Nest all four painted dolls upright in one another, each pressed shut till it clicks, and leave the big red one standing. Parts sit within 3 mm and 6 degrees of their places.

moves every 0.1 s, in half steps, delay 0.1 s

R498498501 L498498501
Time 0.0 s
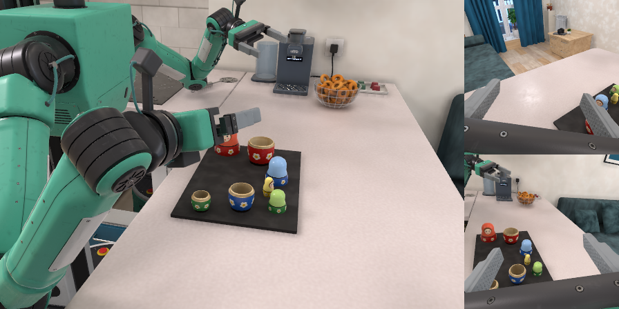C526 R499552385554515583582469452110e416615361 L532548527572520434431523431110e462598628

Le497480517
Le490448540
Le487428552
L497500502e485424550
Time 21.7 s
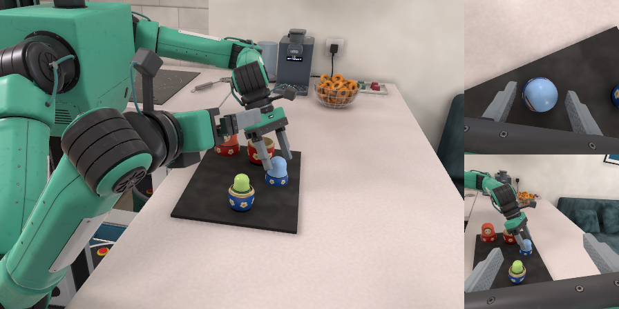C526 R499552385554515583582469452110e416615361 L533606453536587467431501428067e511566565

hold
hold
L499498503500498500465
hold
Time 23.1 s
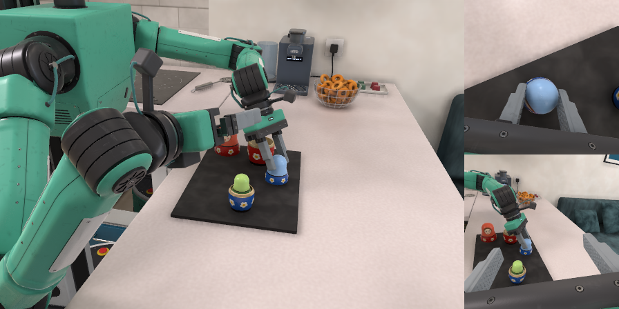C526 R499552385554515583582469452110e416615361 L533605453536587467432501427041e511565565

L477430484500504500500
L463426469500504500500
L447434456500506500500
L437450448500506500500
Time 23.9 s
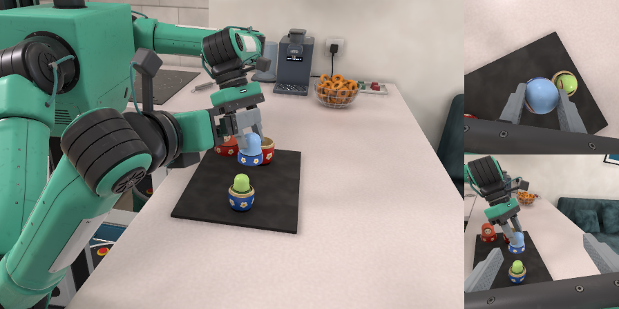C526 R499552385554515583582469452110e416615361 L513585435533587464426500433041e513553547

L466496474499504498500
L482498491
L492498498
hold
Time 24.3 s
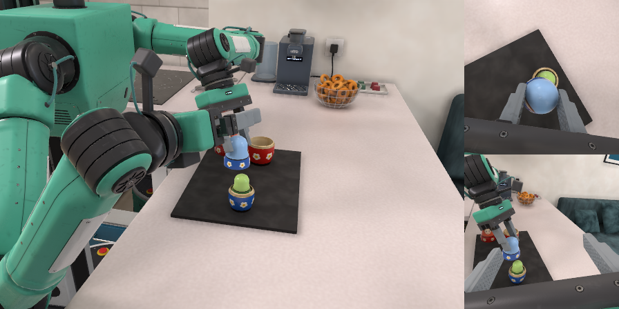C526 R499552385554515583582469452110e416615361 L507584430533587463425500434041e512553540

hold
L504500488
L511502473
L514512467
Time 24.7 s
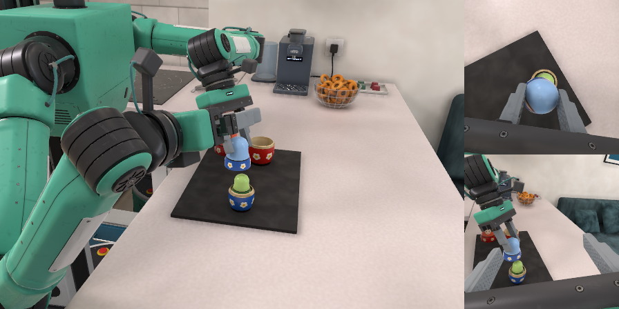C526 R499552385554515583582469452110e416615361 L508584428532587463425500434041e512553539

L511522469
L505532482
L501538497
L499532503
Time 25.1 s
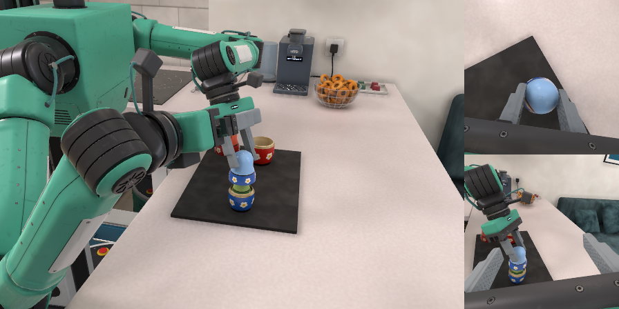C526 R499552384554515583582469452110e416615361 L510590422533587463425500434041e510555534

L498522504
L497516502
L498514501
L498514501
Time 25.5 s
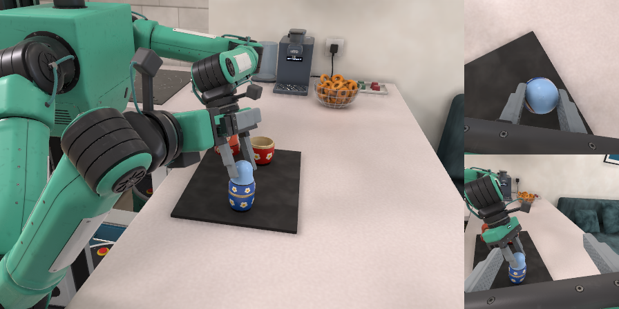C526 R499552385554515583582469452110e416615361 L510596423533587463425500434041e510558534

L498512501
L498510501
hold
hold
L499490503
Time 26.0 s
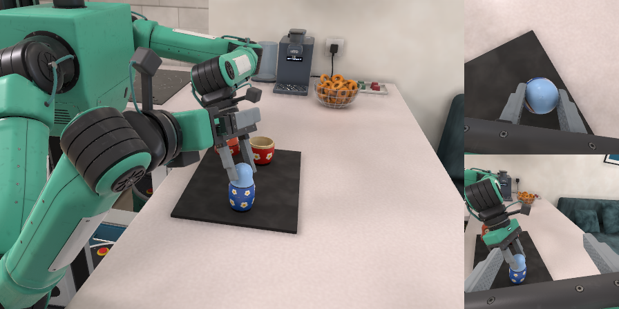C526 R499552385554515583582469452110e416615361 L510597423533587463425500434041e510559534

L501466504
L501430512
L501408526500498500500
L503416548
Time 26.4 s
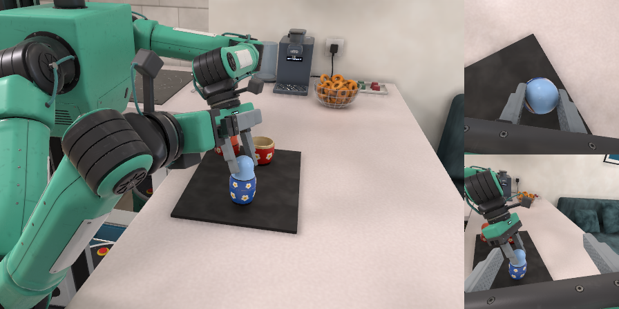C526 R500552384554515583582470452110e416615361 L510590423533587463425500434041e511555535

L508440569500496500500
L511466593500494500500
L513488609500492500500
L513498617501492502500
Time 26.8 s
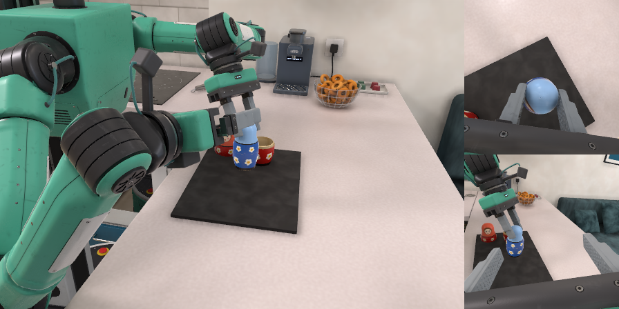C526 R499552385554515583582469452110e416615361 L512576437534587464427500432041e513549547

L511500618501492502500
L511500610501494502500
L510500602502494499500
L508500581502494499500
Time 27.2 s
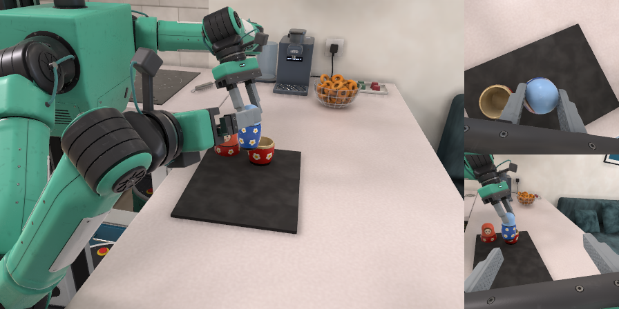C526 R499552385554515583582469452110e416615361 L515576461535587465430500428041e512551569

L506500556
L503500529
hold
hold
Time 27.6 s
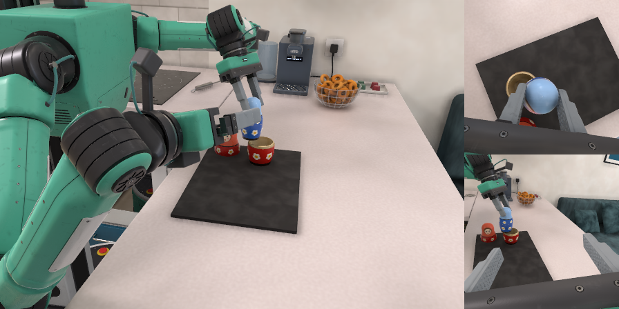C526 R499552385554515583582469452110e416615361 L517576474536587467432500427041e510552581

hold
hold
L515500512
L530504521
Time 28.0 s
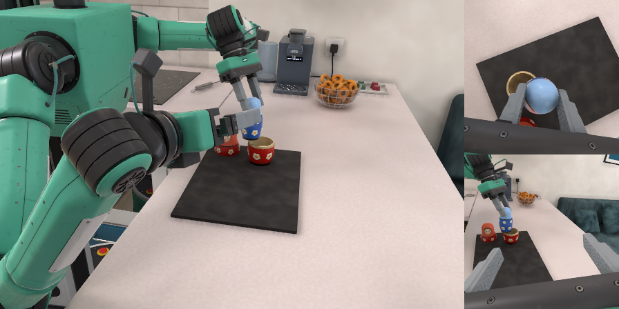C526 R499552385554515583582469452110e416615361 L517576474536587467432501427041e510552581

L535512524
L529520522
L515526512
L503530505
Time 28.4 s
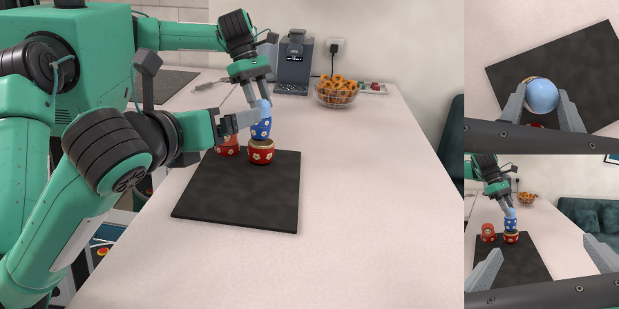C526 R499552385554515583582469452110e416615361 L523579478536587467432500427041e509554586

L497536502e497516502
L497544502e496520505
L497548502e496526508
L498544504
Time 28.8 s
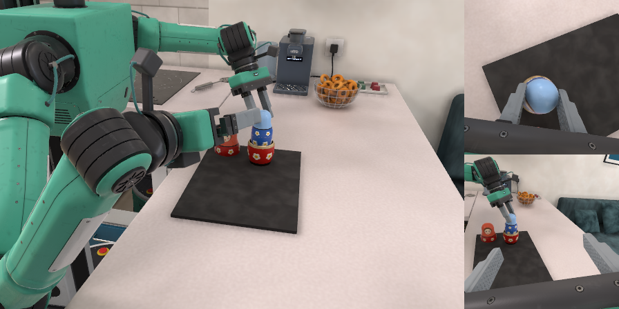C526 R499552385554515583582469452110e416615361 L524588478537587467432501426041e508558588

L498532504
L497520502498500501519
L498508501
hold
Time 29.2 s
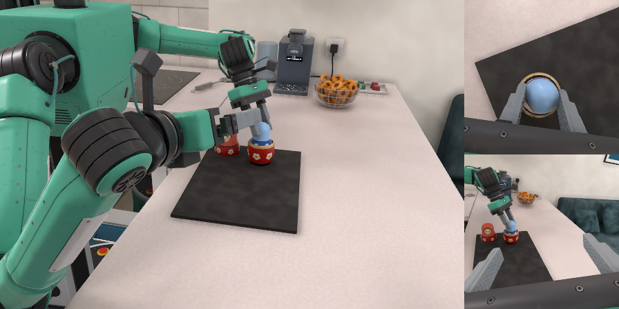C526 R499552385554515583582469452110e416615361 L524595478536587467432500427047e507563589

hold
hold
hold
L488486511500498500500
L473474520503496501520
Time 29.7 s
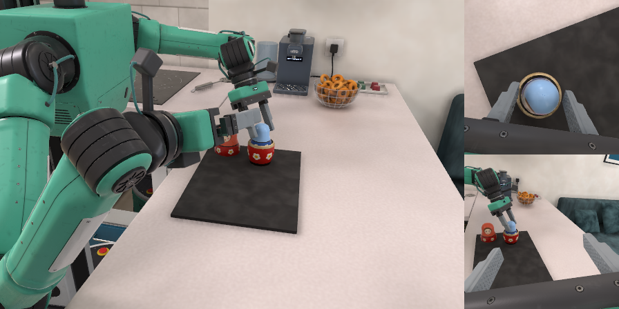C526 R499552385554515583582469452110e416615361 L524596478536587467432500426060e507563589

L448472537504492502500
L426478551502490503500
L416486558503488505500
L416492558503488505500
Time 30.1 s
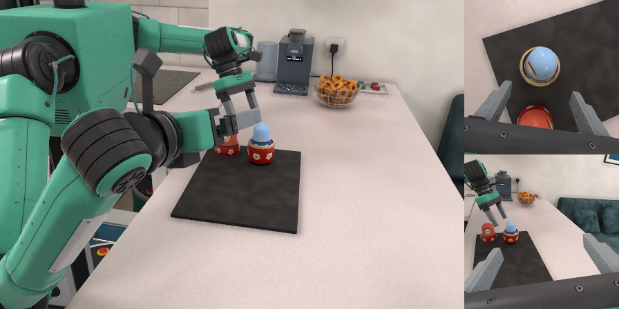C526 R499552385554515583582469452110e416615361 L512591487537588470437500422080e506560593

L434496546503490505500
L454500533e493492512
L475500517501496502500
L490500507501498502500
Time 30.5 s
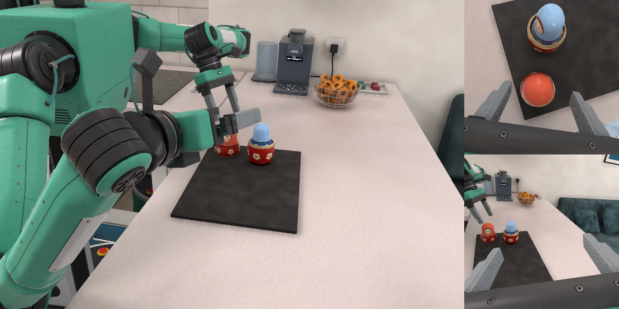C526 R499552385554515583582469452110e416615361 L500590495536589474442500419080e504559597

hold
hold
L501512502
L503526501
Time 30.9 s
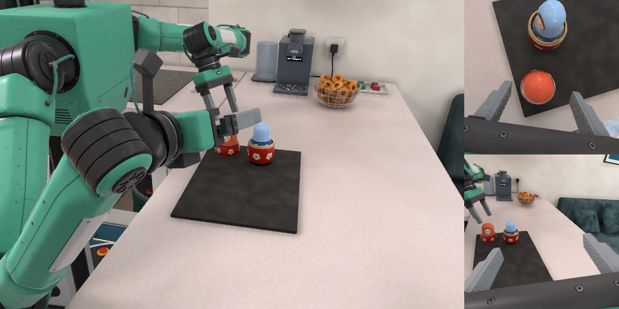C526 R499552385554515583582469452110e416615361 L499590495536590475442500418080e504559597

L506538498
L508542497
L506544498
L503540498
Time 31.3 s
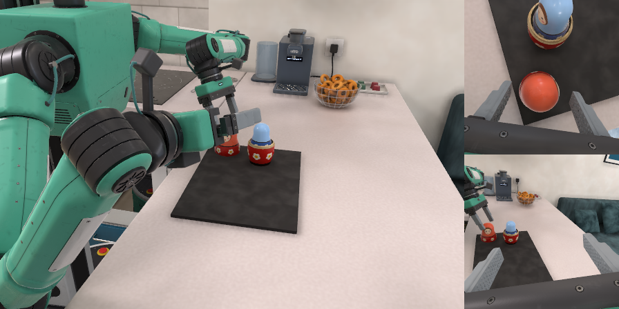C526 R499552385554515583582469452110e416615361 L501599494536590475442500418080e503564598

L502528499
L500516500
L498508501
hold
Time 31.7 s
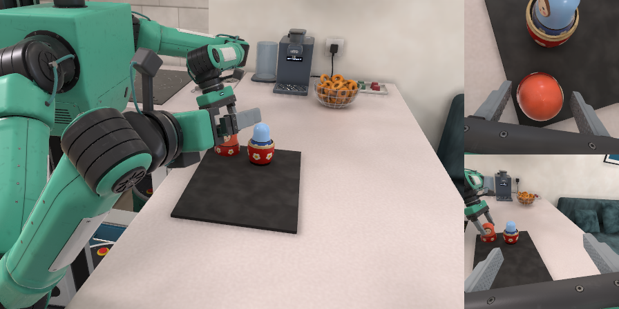C526 R499552385554515583582469452110e416615361 L502605494536590475442500418080e502568598

hold
L499498503500500500464
hold
hold
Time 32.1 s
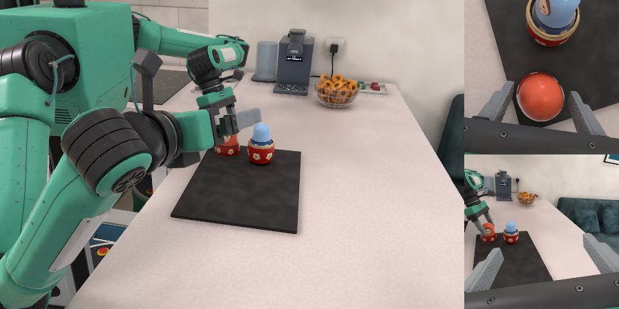C526 R499552385554515583582469452110e416615361 L502605494536590475442500418063e502568598

hold
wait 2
L498480501
L498460501
L503436498e512458489
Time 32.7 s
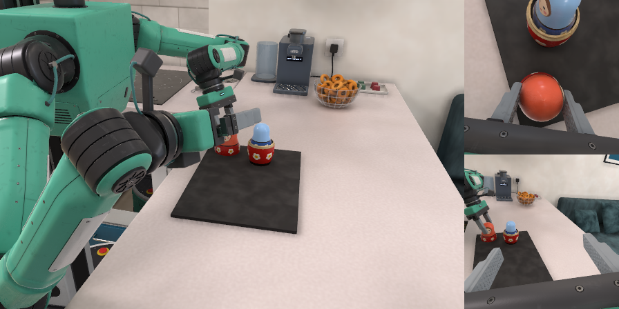C526 R499552385554515583582469452110e416615361 L502604494536590475442500418054e502567598

L508416494e516444487
L520404487
L531406477
L546424467
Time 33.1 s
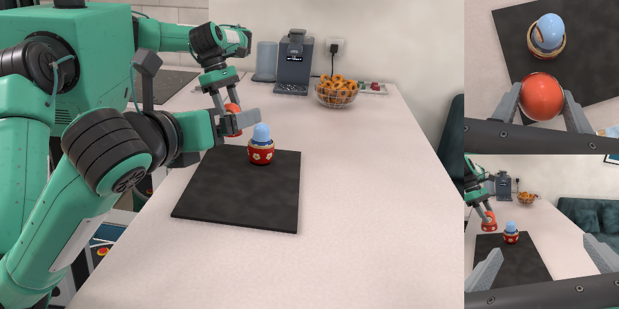C526 R499552385554515583582469452110e416615361 L504587492536590475442500418054e505557595

L554442459499500498500
L547468466
L534486475
L517496489
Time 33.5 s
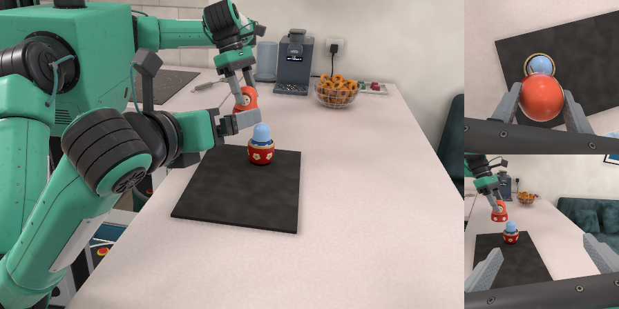C526 R499552384554515583582469452110e416615361 L514575484535590475442500418054e508550587

hold
hold
hold
L516500492
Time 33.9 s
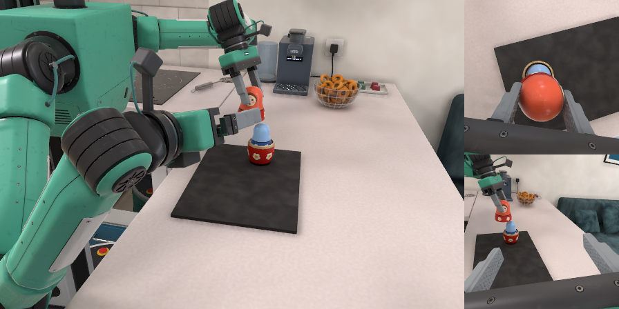C526 R499552385554515583582469452110e416615361 L517575483536590475442500418054e509550586

L532504483
L536516481
L528530484
L514544493
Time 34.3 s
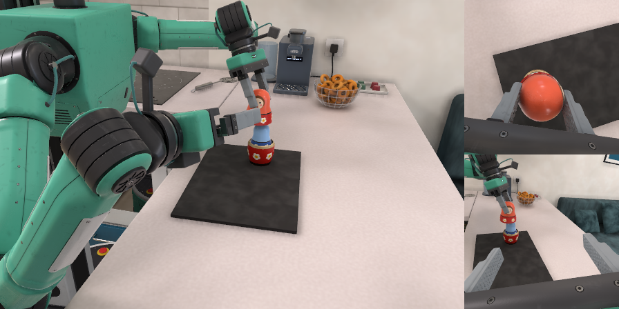C526 R499552385554515583582469452110e416615361 L522576479536590475442500418054e510551583

L503550501
L498542504
L497534502
L498526501
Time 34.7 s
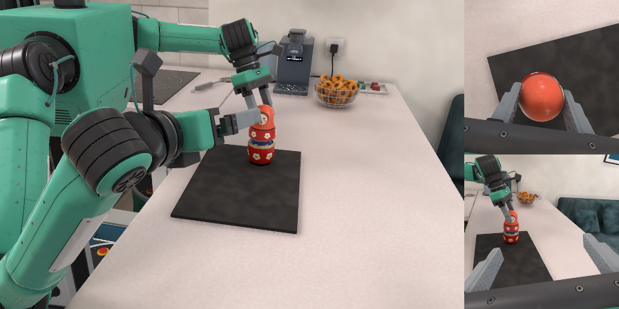C526 R499552385554515583582469452110e416615361 L525586478536590475442500418054e509557584

L497520502
L498516504
L498514501
L498512501
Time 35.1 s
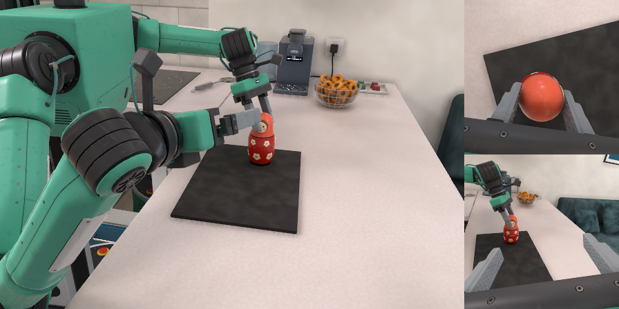C526 R499552385554515583582469452110e416615361 L525591478536590474442500418054e509559584

hold
hold
L499504503
L499496503
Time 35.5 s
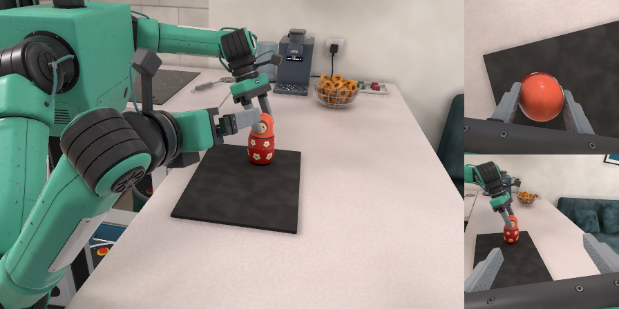C526 R499552385554515583582469452110e416615361 L524591478536590475442500418054e509560584

L499488503
L497482502
L497484502
hold
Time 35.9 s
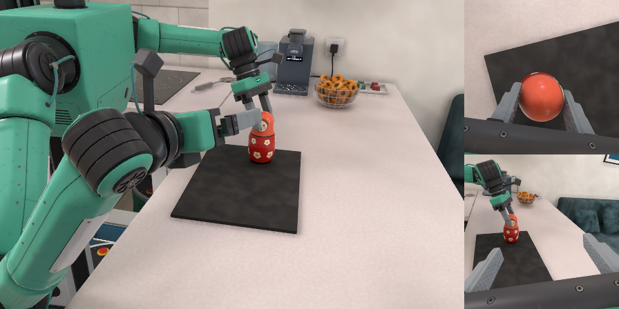C526 R500552385554515583582469452110e416615361 L525589478536590475442500418054e509559584

hold
hold
L497504502
L497508502e500496500
L497510502
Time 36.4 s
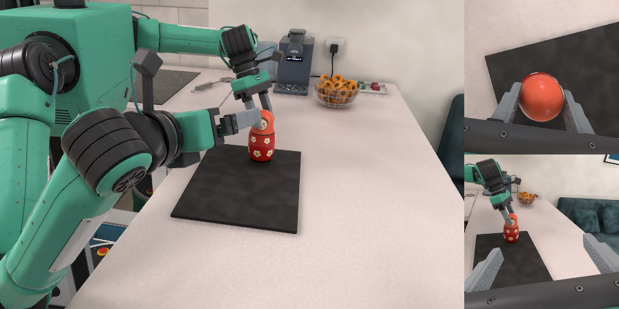C526 R499552385554515583582469452110e416615361 L525589478536590475442500418054e509559584

L499508503500500500524
hold
hold
L498500501
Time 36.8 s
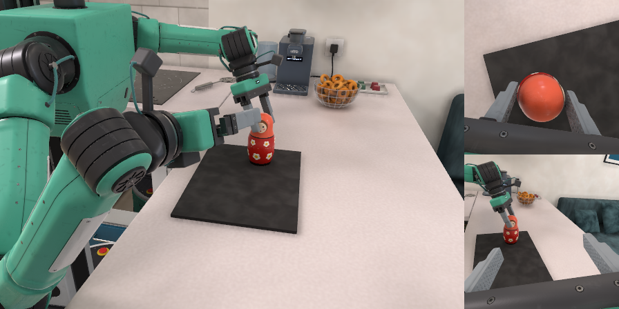C526 R499552385554515583582469452110e416615360 L525591478536590475442500418075e509558584

hold
hold
hold
L493482504
L488462508
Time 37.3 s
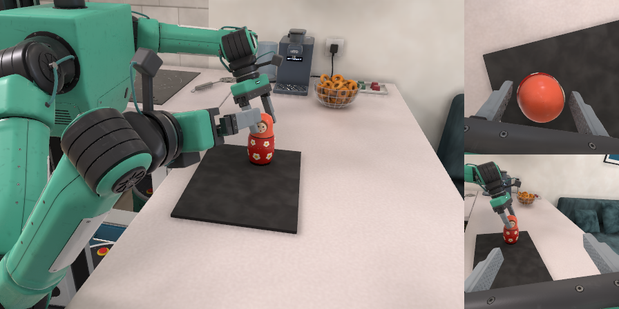C526 R499552385554515583582469452110e416615361 L525591478536590475442500418078e509558584

L481440515
L471426524
L454420533
L444426539
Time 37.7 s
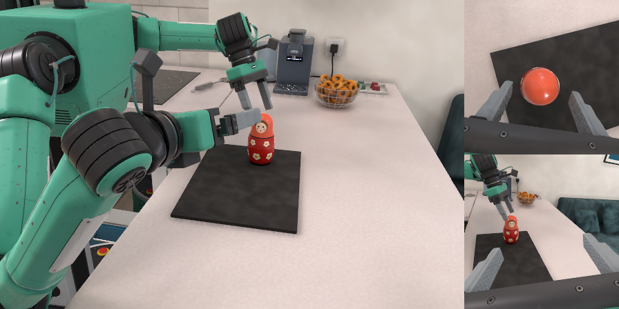C526 R499552385554515583582469452110e416615361 L521580481536590475442500418078e509552586

L439436545
L439446545
L452460537
L468474524
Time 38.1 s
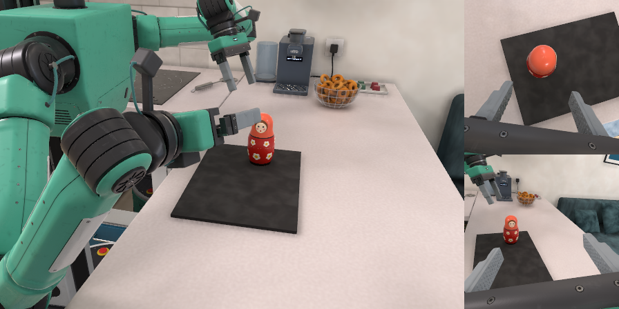C526 R499552385554515583582469452110e416615361 L508566490536590474442500418078e507544591

L484486513
L493496504
hold
hold
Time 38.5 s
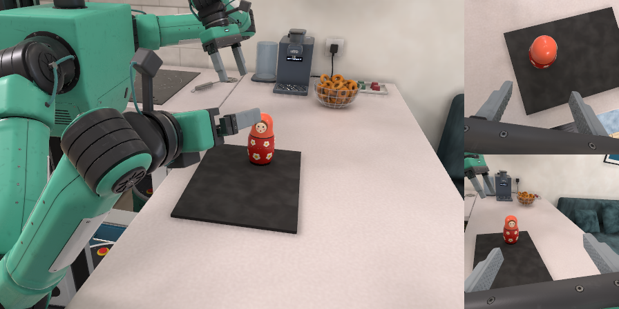C526 R499552385554515583582469452110e416615361 L504562492536590475442500418078e507542592

hold
hold
hold
hold
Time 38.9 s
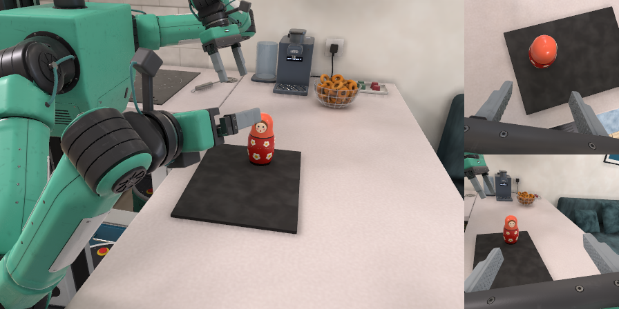C526 R499552385554515583582469452110e416615361 L504563492536590475442500418078e507542592

hold
hold
hold
hold
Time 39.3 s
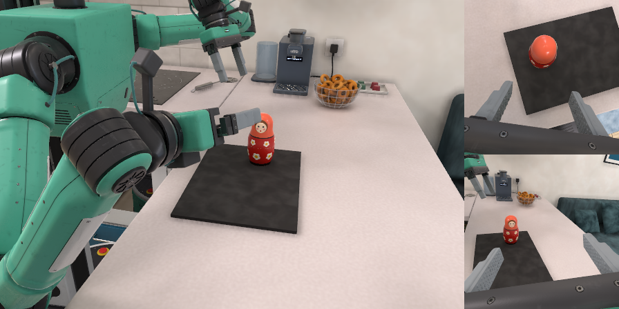C526 R499552385554515583582469452110e416615361 L504563492536590475442500418078e507542592

done
